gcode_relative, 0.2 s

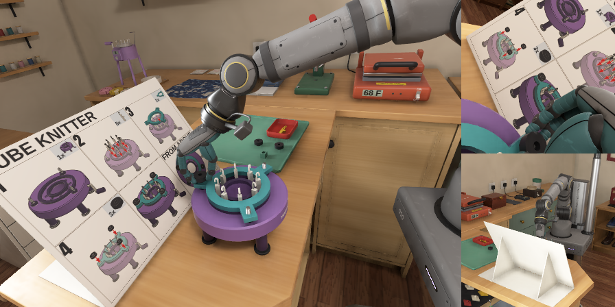R 597 52 120, -2 0 -100, 98 21 -2, 18, tips 13 24 104, 18 53 105, 3 56 105. Base. Camera 419 448 425, 23 -82 -52, -97 -20 -11

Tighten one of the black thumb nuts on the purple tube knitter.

G91 G1 X1.0 Y-0.6 Z-0.4 A0.1 B0.1 C-19.8 S3.6
M100 (thumb) 0.6 2.7 -1.0
M100 (index) -0.2 -3.0 -1.6
M100 (middle) 0.6 -1.6 -0.6
